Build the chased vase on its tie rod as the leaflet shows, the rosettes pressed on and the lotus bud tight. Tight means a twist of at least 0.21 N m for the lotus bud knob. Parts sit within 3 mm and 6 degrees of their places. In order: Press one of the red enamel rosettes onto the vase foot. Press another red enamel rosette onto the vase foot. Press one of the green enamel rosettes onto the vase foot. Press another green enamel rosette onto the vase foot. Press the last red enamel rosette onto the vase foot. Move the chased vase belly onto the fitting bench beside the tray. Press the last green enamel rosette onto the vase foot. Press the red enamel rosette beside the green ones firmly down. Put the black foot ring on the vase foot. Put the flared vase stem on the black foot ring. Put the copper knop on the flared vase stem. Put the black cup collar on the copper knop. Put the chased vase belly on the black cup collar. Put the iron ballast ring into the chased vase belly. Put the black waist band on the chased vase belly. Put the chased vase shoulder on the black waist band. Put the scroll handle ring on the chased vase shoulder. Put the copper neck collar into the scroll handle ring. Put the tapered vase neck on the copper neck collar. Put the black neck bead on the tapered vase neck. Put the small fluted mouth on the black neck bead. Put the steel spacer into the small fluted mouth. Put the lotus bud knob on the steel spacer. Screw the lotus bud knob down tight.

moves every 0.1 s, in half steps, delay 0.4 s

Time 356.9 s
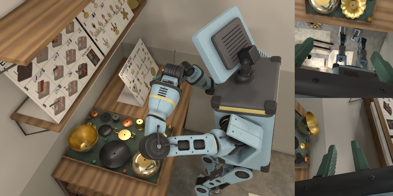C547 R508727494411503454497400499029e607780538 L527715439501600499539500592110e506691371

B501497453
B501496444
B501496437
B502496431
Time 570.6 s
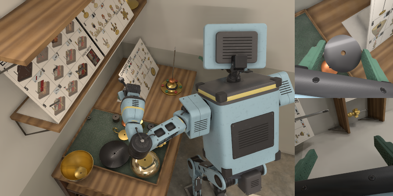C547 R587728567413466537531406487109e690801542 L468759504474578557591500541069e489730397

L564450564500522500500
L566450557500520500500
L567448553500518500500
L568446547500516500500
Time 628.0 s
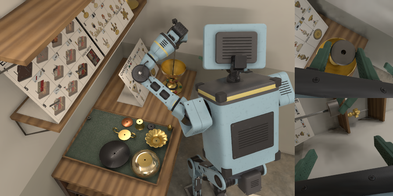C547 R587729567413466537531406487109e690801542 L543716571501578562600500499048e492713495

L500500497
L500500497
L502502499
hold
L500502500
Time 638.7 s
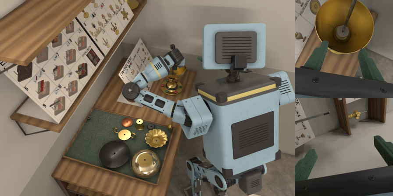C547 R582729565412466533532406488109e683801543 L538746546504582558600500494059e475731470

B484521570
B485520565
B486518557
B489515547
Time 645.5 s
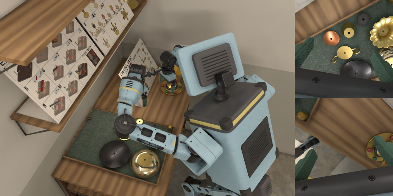C547 R527758514500600500447500585109e593720550 L486758489499600500553500415110e473722416

hold
hold
hold
B500500506
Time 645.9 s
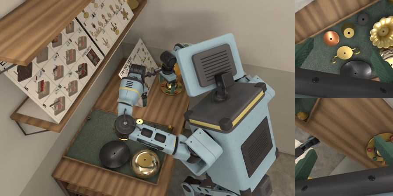C547 R527757514500600500447500585109e595714549 L486758489499600500553500415110e473723416

B500500517
B500500530
B500501541
B500501551
B500501560
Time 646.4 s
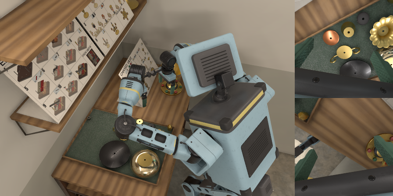C547 R526757512500600500446500584109e592714549 L485758487499600500555500416110e474723413

B499501568
R500500500 B499501573
B500501576
B500501577
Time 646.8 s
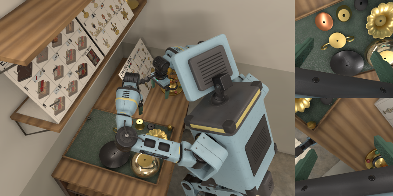C547 R514758498500600500434500575109e574714545 L477758467499600499567500426110e477723393

B500501576
B499501572
B499501568
B500501561
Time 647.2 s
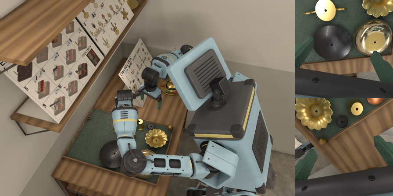C547 R500758474500600500419500558109e548714533 L472758436499600499582500443110e488723363

B500501553
B500501542
B500501531
B500500519
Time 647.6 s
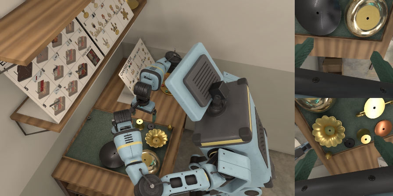C547 R493757450500600500408500540109e528714518 L473758407499600499592500461110e504723339

hold
hold
hold
hold
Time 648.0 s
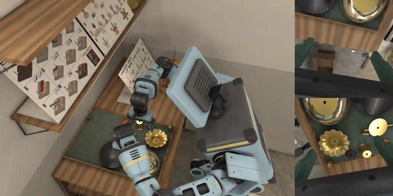C547 R491757438500600500405500531109e519714509 L476758393500600499595500470110e513723329

R499500498
R491506505 L491506505
R481512509497500500500 L481514512503500500500
R469522514494500502500 L469524516506500498500
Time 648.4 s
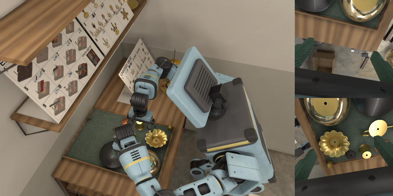C547 R491757438500600500405500531109e519714509 L476758393500600499595500470110e513723329

R459532517494500502500 L462530520506500498500
R452540521493500501500 L455538524506500498500
R449544521491500502500 L452544527509500498500
R451546520491500505500 L452548527509500498500
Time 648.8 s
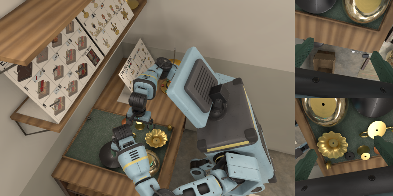C547 R487760440499600498405500531109e519717511 L472760395500600501595500470110e512725331

R453548520491500505500 L455550524509500498500
R455550518490500504500e499528514 L459552523510500499500
R457552514491500502500 L463552522510500499500e491524524
R461552510493500504500 L466554519509500498500
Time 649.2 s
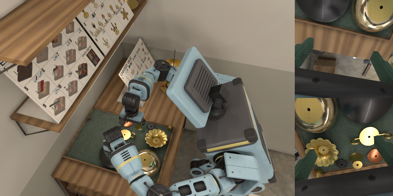C547 R476769444498600492405500530109e518724514 L462770401503600507595499470110e508730338

R465554509491500505500 L468554518509500498500
R467558508490502504500 L471558515509500498500
R470556505491502502500 L474556515507500499500
R474560501 L478560511
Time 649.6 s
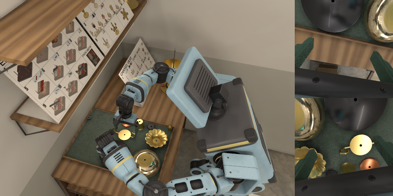C547 R468779447496599486405500530109e517729516 L454779405504599513595500470110e506735343

R480562502 L478560509
R483558502 L483556507
R486550502 L490550506
R492536499 L493538504
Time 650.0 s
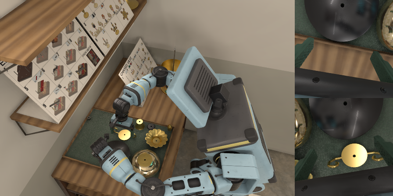C547 R460793449494598480405500531109e517739516 L447794408506598518595500470110e504744350

R496524501 L496524501
L498510501
R500504500
R500500500 L500500500
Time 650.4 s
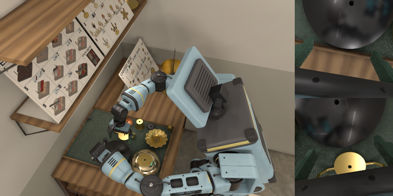C547 R457804449494598480405501531109e516746513 L444805410506598518595500470110e504749355

hold
hold
hold
R500500500 L500502500
R498502501 Le499494498
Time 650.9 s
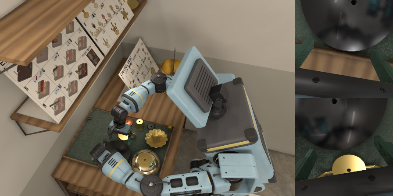C547 R457806449494598480405500531109e516746513 L444806410506598518595500470110e504750355

R498506501e500496503 L500506500502500499500
R498508504500498500500 L498506501
R498508504 L501510502
R498510501498500501500 L500510503
R498512501 L500514500
R498510501 L500512500
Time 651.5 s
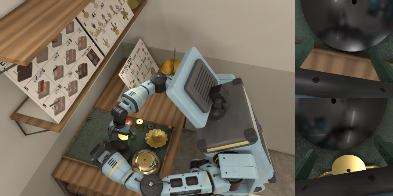C547 R457806449494598480405500531109e516746513 L444807410506598519595500470110e504750355

R500510500 L499512498
R502512499 L499510498
R502512499 L500510500
R500508500 L501508502
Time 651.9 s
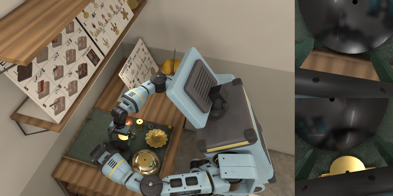C547 R457809450493598480405500530109e516747514 L444809410506598519595500470110e504751356

R500506500 L501506502
L500504500
hold
hold
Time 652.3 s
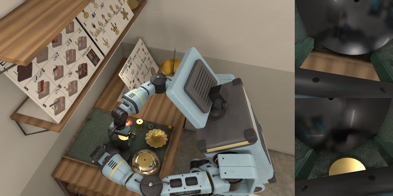C547 R457811450493598480405500530109e516749513 L444812410506598519595500470110e504752356

hold
R499500496 L501500504
R498500491 L504500510
R495500488 L503500513
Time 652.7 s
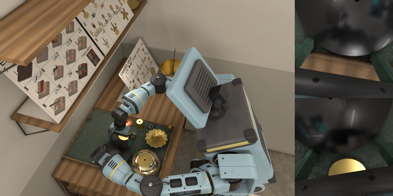C547 R457812450493598480405500530109e516749513 L444812410506598519595500470110e504753356

R495500486 L503500513
R495500483 L506500516
L506500519
R495498483 L507500520
hold
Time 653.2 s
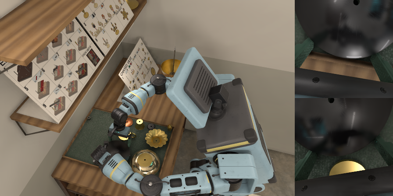C547 R456812448494598480405500530110e516749511 L444812411506598519595500470110e504753357

hold
hold
hold
R497498481 L509500522
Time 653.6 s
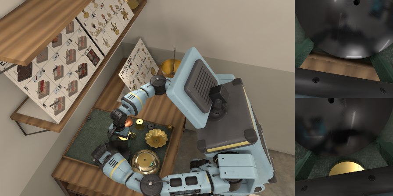C547 R456812448494598482405500530110e515749510 L444812411506598517596500470110e504753357

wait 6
R497496481 L509498522
R497494481 L509494522
R497490481 L509490522
R497486481 L509488522
R497482481 L509486522
R497480481 L509484522
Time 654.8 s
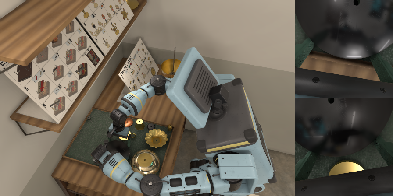C547 R456812448495598482405500530110e515749510 L444812411505598517596500471110e504753357

R497476481 L509480522
R497474481 L509478522
R497470481 L509474522
R497468481 L510472520
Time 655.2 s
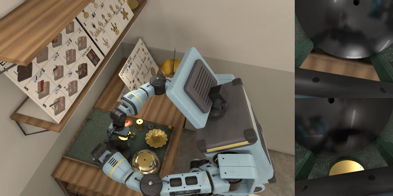C547 R456810448495598482405500530110e515748510 L444810411505598517596500471110e504752357

R497468481 L510472520
R497470481 L509474522
R497472481 L509474522
R498472483 L507476520
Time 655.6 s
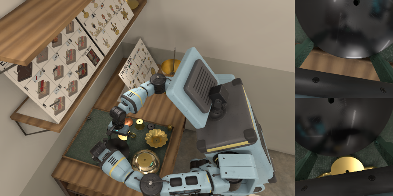C547 R456805448495598482405500530110e515745511 L444805411505598517596500471110e504749356

R498476483 L509478522
R497480481 L509484519
R497486481 L509488519
R498490483
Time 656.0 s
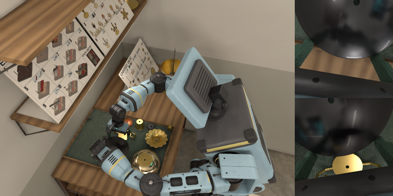C547 R456800448495598482405500530110e515743511 L444800411505598517596500471110e504747356

R498492483 L509496522
hold
hold
hold
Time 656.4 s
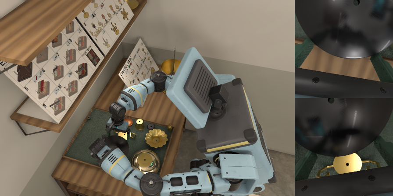C547 R456797448495598482405500530110e515742511 L444798411505598517596500471110e504746356

hold
R498492483 L509494519
R501486483 L512488519
R504476483 L516478521
R508466482 L520468520
R513456481 L523458520
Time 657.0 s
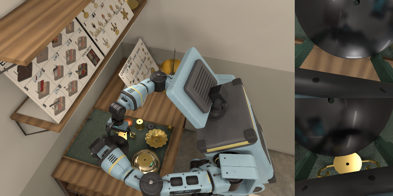C547 R456797448495598482405500530110e515742511 L444798411506598517596500471110e504746356

R517448483 L528452520
R521444484 L531448520
R524444485 L536446519
R525448483 L536448519
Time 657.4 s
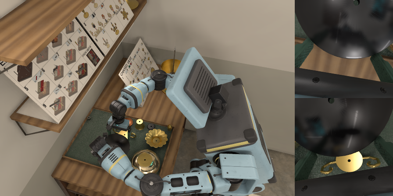C547 R458791448495598482405500530110e516739513 L447792411505598517596500471110e504743354

R527450482 L537450518
R528450483 L538452519
R531450484 L540452518
R531450484 L543452518
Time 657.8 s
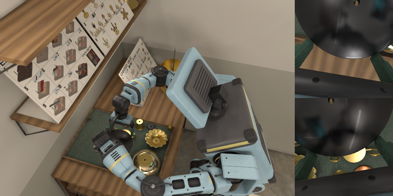C547 R464781448494598482405500530110e517735516 L452781411505598517596500471110e504739349

R534452484 L544454517
R535452485 L544456517
R538454485 L547456517
R538456485 L547456517
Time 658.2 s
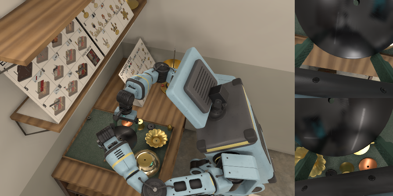C547 R471771448494598482405500530110e519730519 L459771411505598517596500471110e505735345

R541456486 L550458517
R541458486 L551460516
R535464485 L546466516
R529472485 L540472515
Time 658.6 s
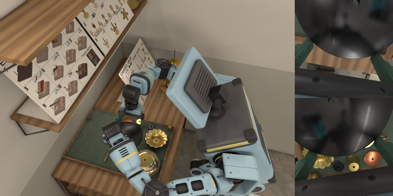C547 R478763448494598482405500530110e520727522 L466764411505598517596500470110e506733343

R521480487 L530480516
R512484487 L522486516
hold
R499496487
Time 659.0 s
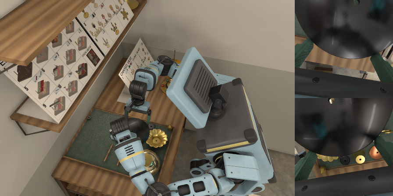C547 R487755448494598482405500530110e522723525 L475756411505598517596500471110e508730339

L508498515
hold
hold
R499496487e497498497 L508496515e497502503
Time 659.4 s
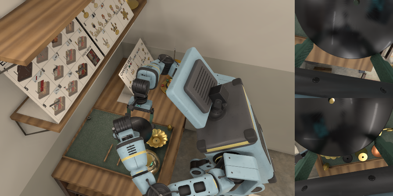C547 R489753448494598482405500530110e523722525 L477754411506598517596500471110e508729339

R499488487e495504494 L508486515e497504508
R498474489e492506488 L508474515506500500500e496502514
R497460487495500504500e492498485 L508462515e498494515
R498446486e495488483 L508448515506502500500e499484520
R499446487e497482484 L508448515e500478521
R498452489e502476487 L506452516506502500500e503472519
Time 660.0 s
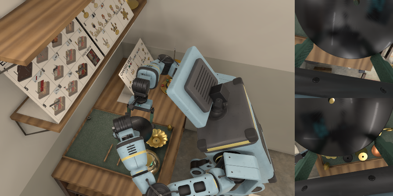C547 R489751448494598482405500530110e523722525 L477752411506598517596500471110e508729339

R497454487e504472489 L506454516e505468514
R498456486495502504500e504470489 L508454515e506468513
R501460486e505474490 L508460515e506472513
R499462487e506474489 L508464515e509472513
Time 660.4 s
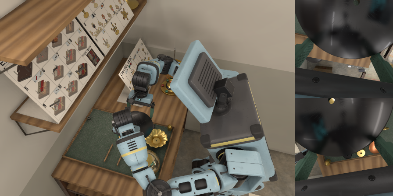C547 R489739448493598482405499530110e522718522 L478740411504598518596501471110e508724343

R497458487e509468489 L508460515e512464514
R497458487e512464489 L508458515503502500500e515462514
R499458487e514466488 L508458515e515462517
R499460487e515468487 L506460516e517464517
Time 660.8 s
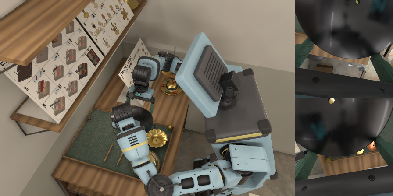C547 R490730448493598482405498530110e524711520 L478731411504598518596502471110e510716344

R497462487e518470484 L506464516e520466517
R497464487e520470483 L505466514e523466517
R497470487e523476480 L505470514506502498500e524470521
R494484487494500500500e526484478 L503484516e530478525
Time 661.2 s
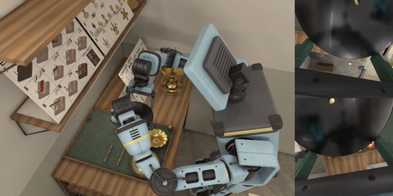C547 R490721448492598482405498530110e527702518 L478721411503598517596502470110e514707347

R492500488e518498479 L500500516505500496500e522492526
R492510488496502498500 L502512517503502495500
R494514487496502498500
hold
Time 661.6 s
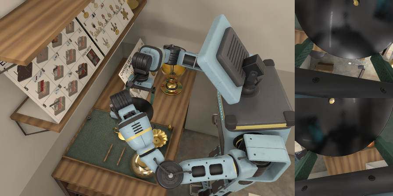C547 R490714448493598482405498530110e532696515 L478715411504598518596502471110e519699350

hold
L510492515
R499496487
hold
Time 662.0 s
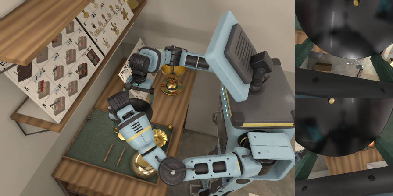C547 R489716448495598482405501530110e533697513 L477717411506598517596499471110e520700352

hold
B500500499
B500499497
B500498494
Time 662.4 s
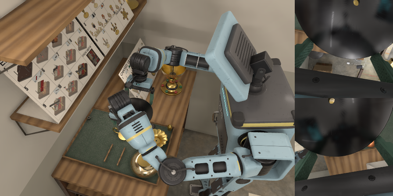C547 R489716448495598482405500530110e533697513 L477717411506598517596500471110e520700352

B500498491
B500498489
B501497487
B501497486
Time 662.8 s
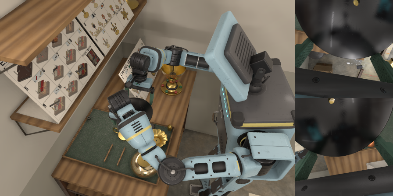C547 R489716449495598482405500530110e533697514 L477717412506598517595500470110e520700353

B500497484
B500497483
B501496483
B501496484
